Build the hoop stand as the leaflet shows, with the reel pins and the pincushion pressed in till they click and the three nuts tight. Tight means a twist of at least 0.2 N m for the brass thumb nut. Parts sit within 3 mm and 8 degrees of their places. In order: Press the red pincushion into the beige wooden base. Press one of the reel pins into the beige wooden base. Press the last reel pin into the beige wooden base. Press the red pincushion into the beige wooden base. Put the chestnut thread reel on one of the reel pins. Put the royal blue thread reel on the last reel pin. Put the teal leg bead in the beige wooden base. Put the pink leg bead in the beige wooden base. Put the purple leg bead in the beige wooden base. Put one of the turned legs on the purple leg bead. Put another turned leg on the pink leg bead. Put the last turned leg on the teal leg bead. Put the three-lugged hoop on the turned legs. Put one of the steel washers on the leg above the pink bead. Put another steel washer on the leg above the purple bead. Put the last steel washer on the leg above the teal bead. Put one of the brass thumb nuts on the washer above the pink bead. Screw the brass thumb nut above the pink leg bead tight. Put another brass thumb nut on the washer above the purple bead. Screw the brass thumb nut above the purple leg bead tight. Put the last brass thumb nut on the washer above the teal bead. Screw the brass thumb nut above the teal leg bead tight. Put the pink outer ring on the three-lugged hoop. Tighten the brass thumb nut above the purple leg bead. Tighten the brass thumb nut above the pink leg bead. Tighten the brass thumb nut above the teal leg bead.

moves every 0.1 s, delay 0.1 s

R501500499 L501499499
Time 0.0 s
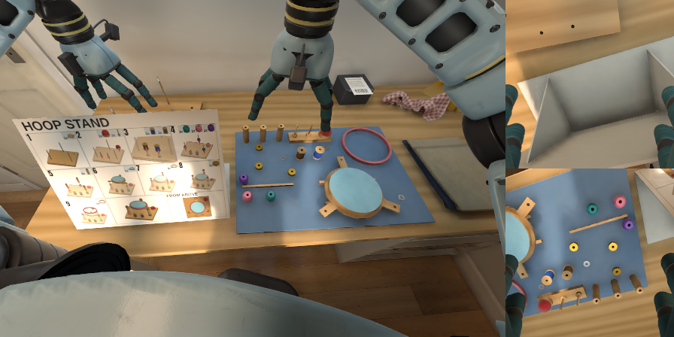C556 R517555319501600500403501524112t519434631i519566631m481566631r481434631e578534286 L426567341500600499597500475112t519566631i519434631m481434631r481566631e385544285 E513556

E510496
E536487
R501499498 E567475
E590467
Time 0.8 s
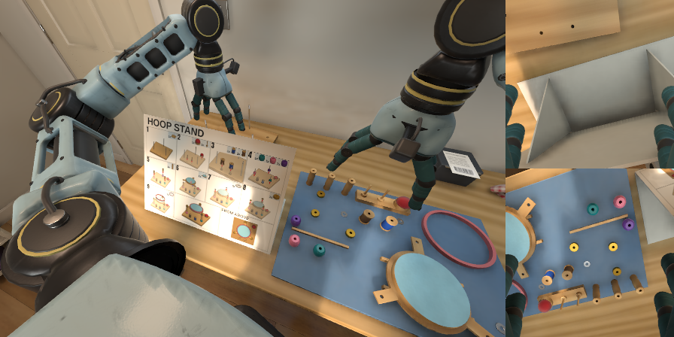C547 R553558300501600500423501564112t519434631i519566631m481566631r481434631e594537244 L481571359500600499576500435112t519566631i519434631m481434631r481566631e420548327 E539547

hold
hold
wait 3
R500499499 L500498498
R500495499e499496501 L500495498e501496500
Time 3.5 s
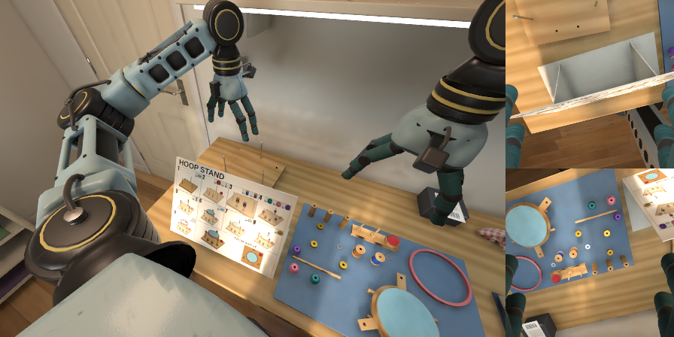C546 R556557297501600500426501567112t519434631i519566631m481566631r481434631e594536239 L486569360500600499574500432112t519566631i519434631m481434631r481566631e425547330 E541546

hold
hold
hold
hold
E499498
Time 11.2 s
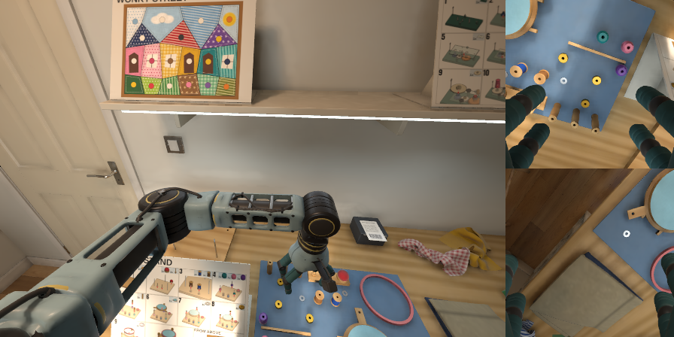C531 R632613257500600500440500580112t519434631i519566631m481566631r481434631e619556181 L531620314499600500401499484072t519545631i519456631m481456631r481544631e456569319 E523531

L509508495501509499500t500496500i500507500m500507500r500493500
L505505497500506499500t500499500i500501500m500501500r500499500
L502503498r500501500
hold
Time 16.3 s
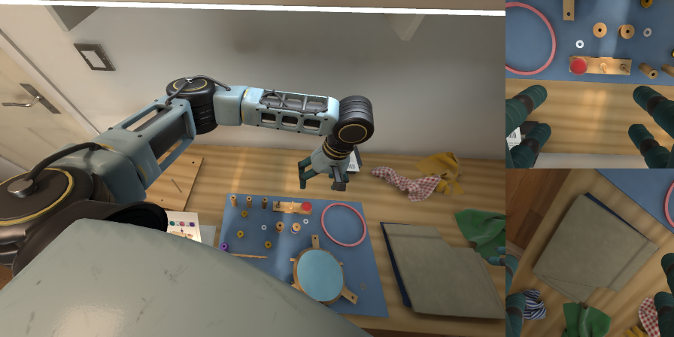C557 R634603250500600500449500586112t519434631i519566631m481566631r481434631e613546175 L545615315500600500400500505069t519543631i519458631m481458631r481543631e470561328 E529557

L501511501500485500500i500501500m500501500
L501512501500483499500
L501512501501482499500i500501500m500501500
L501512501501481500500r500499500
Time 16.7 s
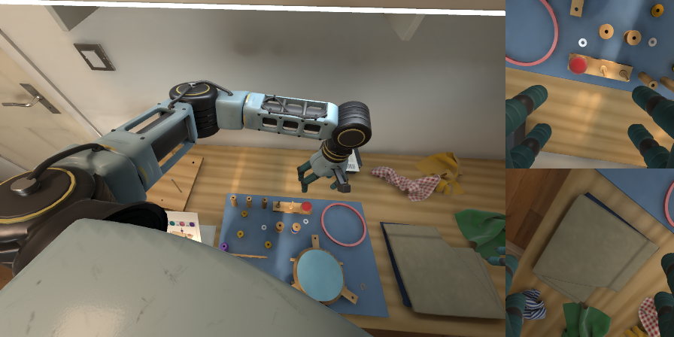C557 R634603250500600500449500586112t519434631i519566631m481566631r481434631e613546175 L546618315500600500401500487067t519542631i519458631m481458631r481542631e470563327 E529557

L502513501500481500500i500501500m500501500
L501513501500481500500t500496500i500507500m500507500r500494500
L501513501500481499500t500499500i500501500m500501500r500500499
L501514501500482499500t500496500i500506500m500506500r500494500
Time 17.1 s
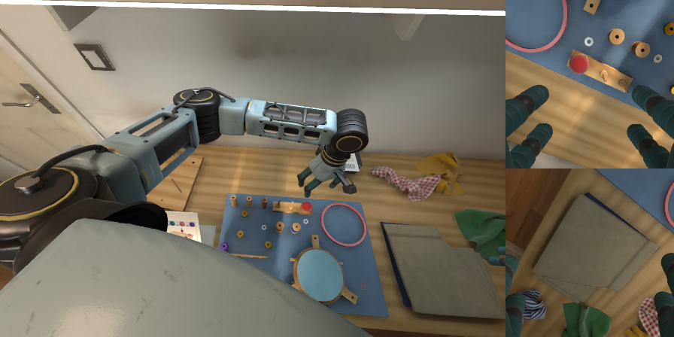C557 R634603250500600500449500586112t519434631i519566631m481566631r481434631e613546175 L547623316499600500407499464064t519541631i519460631m481460631r481541631e471566326 E529557

L501514502500482500500t500499500i500498500m500498500r500501500
L501514502501481500500t500501500i500498500m500498500
L502513502501481500500t500501500i500498500m500498500r500501500
L502513501500481499500e504505497
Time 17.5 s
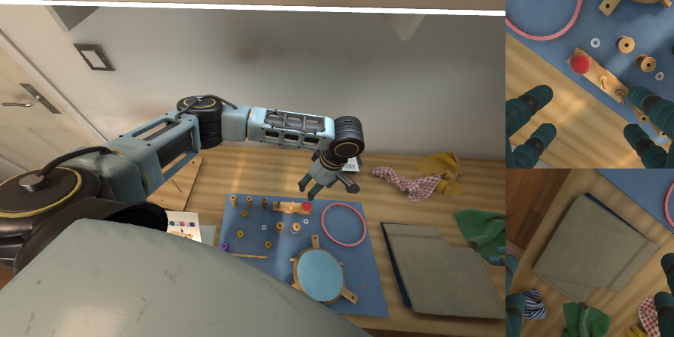C557 R634603250500600500449500586112t519434631i519566631m481566631r481434631e613546175 L548629316499600500418499443061t519539631i519462631m481462631r481539631e472570325 E529557

L502513500500481499500t500499500i500502500m500502500r500498500
L501513500500481500500i500501500m500501500r500499500
L501513501500482500500
L502513502500482500500t500499500
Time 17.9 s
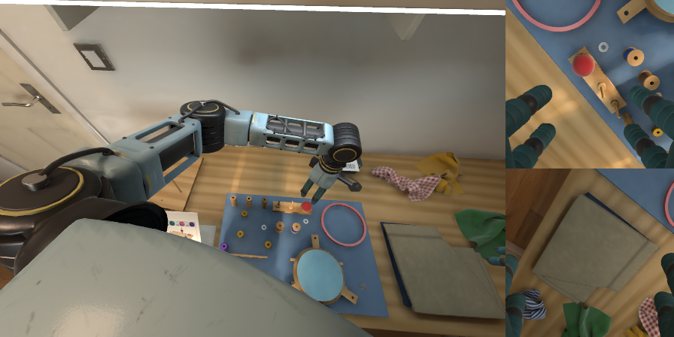C557 R634603250500600500449500586112t519434631i519566631m481566631r481434631e613546175 L549633316499600500434500425061t519539631i519462631m481462631r481538631e473572324 E529557

L502513502501481499500i500501500m500501500r500499500
L502513502501481499500t500496500i500507500m500507500r500493500
L501513501501481500500t500499500i500501500m500501500r500499500
L501514501500481500500
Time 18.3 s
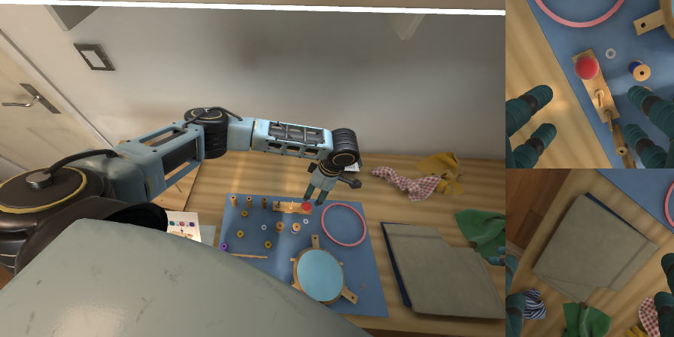C557 R634603250500600500449500586112t519434631i519566631m481566631r481434631e613546175 L550638317500600500453500412057t519537631i519464631m481464631r481537631e474575322 E529557

L502514501500482500500t500500499i500498500m500498500r500501500
L502514502500482499500t500499500
L502514502501484499500
L501515501501486499500
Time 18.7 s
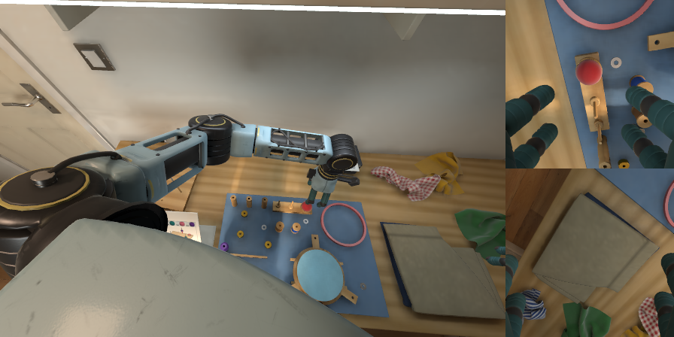C557 R634603250500600500449500586112t519434631i519566631m481566631r481434631e613546175 L551644318499600500475500403056t519536631i519464631m481464631r481536631e476577319 E529557

L500518501500489500500
L499520500500493500500
L499522499500496500500e506505493
L499523498
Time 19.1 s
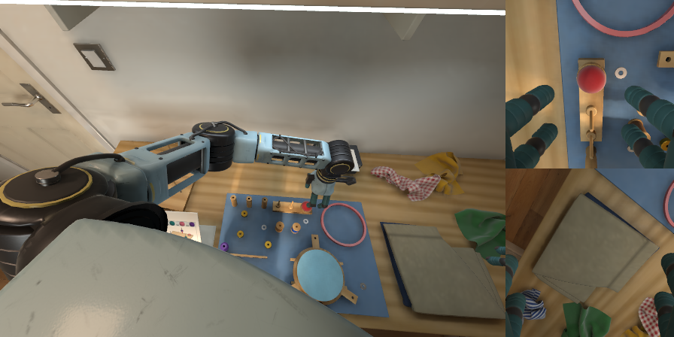C557 R634603250500600500449500586112t519434631i519566631m481566631r481434631e613546175 L552650318499600500490500401056t519536631i519464631m481464631r481536631e477580317 E529557

L499523499
L499520499
L498517499
L498511500
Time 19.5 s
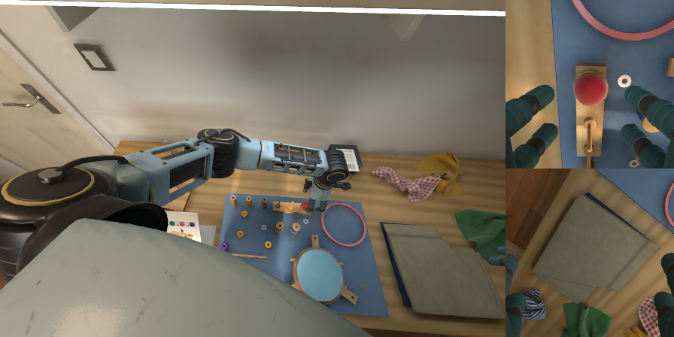C557 R634603250500600500449500586112t519434631i519566631m481566631r481434631e613546175 L552659318499600500491500400056t519536631i519464631m481464631r481536631e479583314 E529557

L498507500
hold
hold
hold
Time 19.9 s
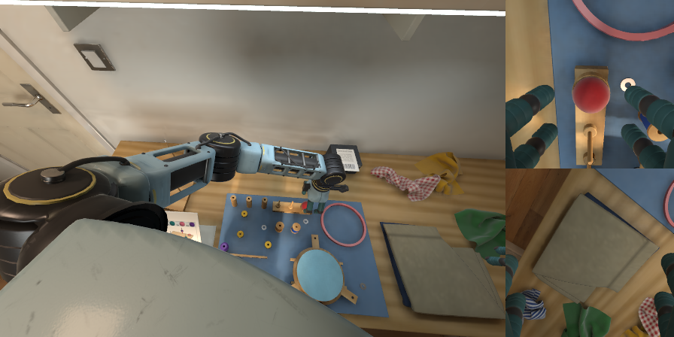C557 R634603250500600500449500586112t519434631i519566631m481566631r481434631e613546175 L552662318499600500491500400056t519536631i519464631m481464631r481536631e479584313 E529557

L498502500
L498504500
L497508500
L497512499
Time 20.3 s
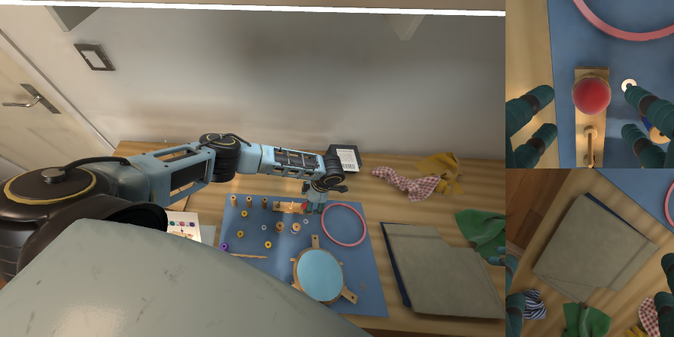C557 R634603250500600500449500586112t519434631i519566631m481566631r481434631e613546175 L552663318499600500491500400056t519536631i519464631m481464631r481536631e479584313 E529557

L497515499
L497517500500500499500
L497517500
L498516499
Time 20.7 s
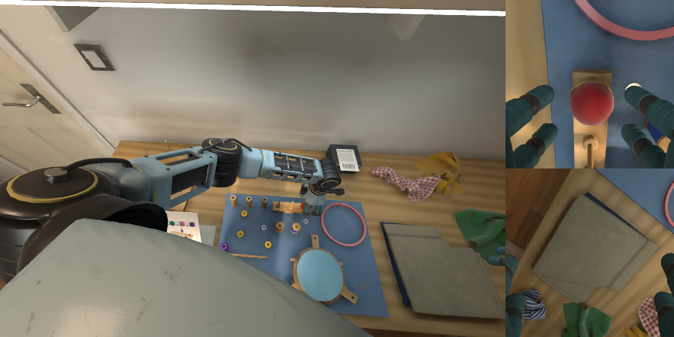C557 R634603250500600500449500586112t519434631i519566631m481566631r481434631e613546176 L551669318499600500491500400056t519536631i519464631m481464631r481536631e480586311 E529557

L498513499
L498511499
L498508499
hold
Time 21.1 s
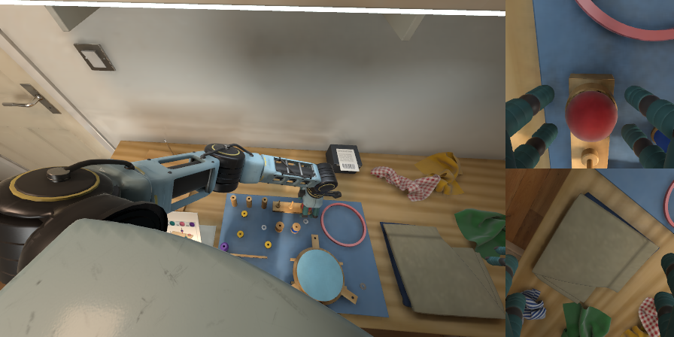C557 R634603250500600500449500586112t519434631i519566631m481566631r481434631e613546175 L551674318500600500491500400056t519536631i519464631m481464631r481536631e481588308 E529557

L498502499
hold
hold
hold
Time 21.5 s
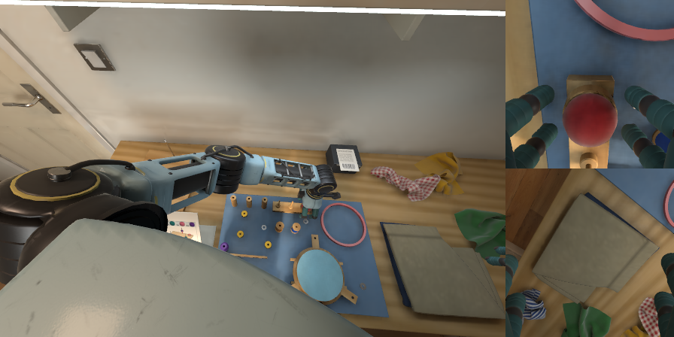C557 R634603250500600500449500586112t519434631i519566631m481566631r481434631e613546176 L551675318500600500491500400056t519536631i519464631m481464631r481536631e482588308 E529557

Lt500495500i500505500m500505500r500495500
hold
Lt500495500i500505500m500505500r500495500
Lt500495500i500505500m500505500r500495500
Lt500495500i500505500m500505500r500495500
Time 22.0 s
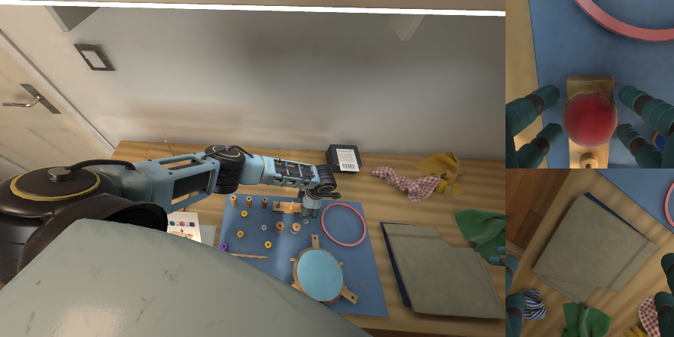C557 R634603250500600500449500586112t519434631i519566631m481566631r481434631e613546176 L551675318500600500491500400046t519530631i519468631m481468631r481531631e482588308 E529557

Lt500495500i500505500m500505500r500495500
Lt500495500i500505500m500505500r500495500
Lt500495500i500505500m500505500r500494500
Lt500495500i500505500m500505500r500494500
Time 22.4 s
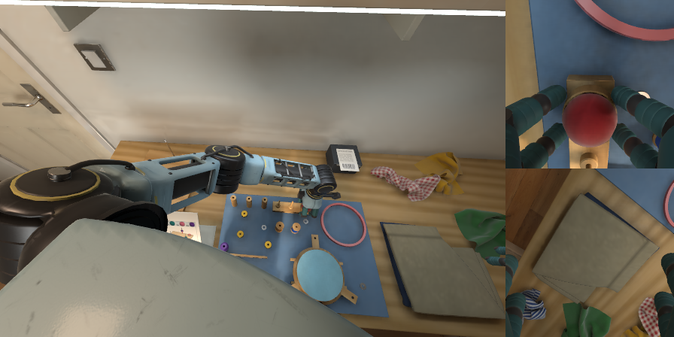C557 R634603250500600500449500586112t519434631i519566631m481566631r481434631e613546176 L551675318500600500491500400034t519524631i519474631m481474631r481526631e482588308 E529557

Lt500497500i500506500m500506500r500494500
Lt500500499i500501500m500506500r500494500
Lm500506500r500494500
Lm500506500r500494500
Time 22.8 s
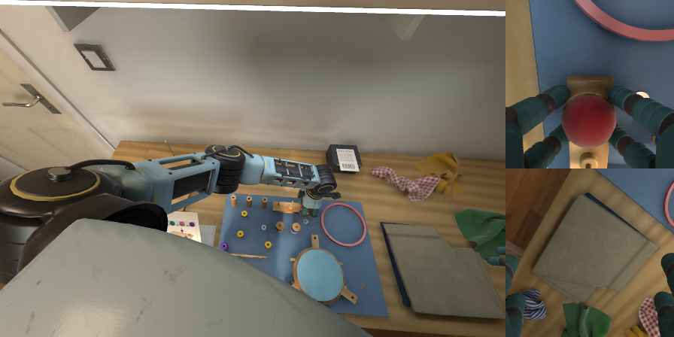C557 R634603250500600500449500586112t519434631i519566631m481566631r481434631e613546176 L551675318500600500491500400030t519523631i519476632m481479631r481520631e482588308 E529557

Lt500496499i500508498m500507498r500494498
Lt500487496i500522492m500519492r500481492
Lt500479492i500533485m500530484r500470484
L499500500t500478491i500534483m500534481r500465480
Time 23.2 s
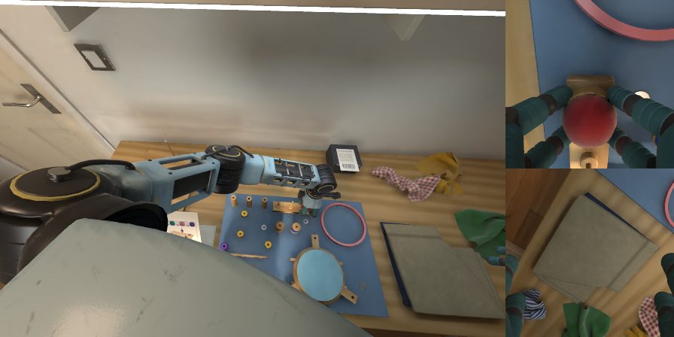C557 R634603250500600500449500586112t519434631i519566631m481566631r481434631e613546176 L551675318500600500491500400024t519520630i519480631m481481631r481519632e482588308 E529557

L499498500i500530485m500535480r500464479
L500496500t499485494i500526487m500532482r500468482
L500493500t499484493i500529485m500535479r500465480
L500489500
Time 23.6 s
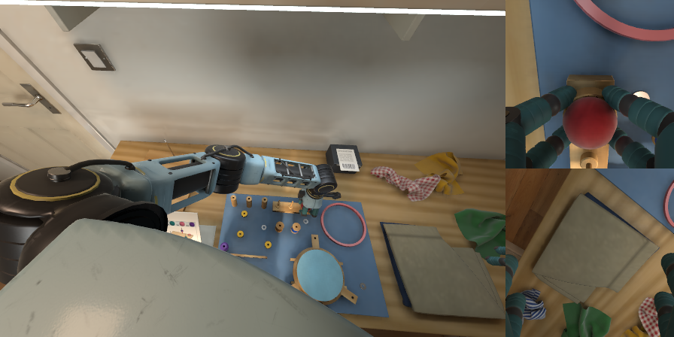C557 R634603250500600500449500586112t519434631i519566631m481566631r481434631e613546175 L551675318500600500491500400019t520517629i519482630m481482631r481519632e482588308 E529557

L499484499
L498481499
L498477499e496491511
L498476500t499486495i500526488m500529485r500469483e496490511
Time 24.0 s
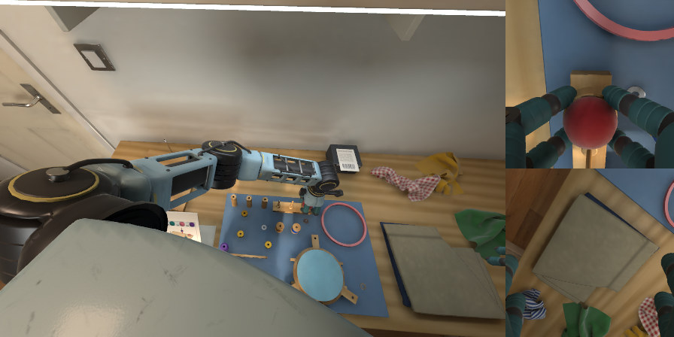C557 R634603250500600500449500586112t519434631i519566631m481566631r481434631e613546175 L551669318500600500491500400019t520517629i519482630m481484630r481517631e480587310 E529557

L498471500t499483493i500529485m500532482r500466480e495489512
L498467499m500532481e494489512
L495465500
L492466502
